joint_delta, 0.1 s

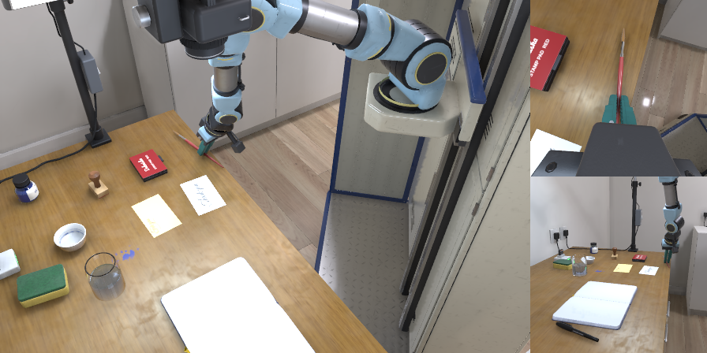R joints 58 60 -28 122 -1 -18 55, 143 -638 16, -28 -42 -87, -84 55 0, 6. Torso joints 700. Camera 1125 -247 896, -71 -15 -69, -21 98 -1

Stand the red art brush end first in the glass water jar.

R500464500507494532497494
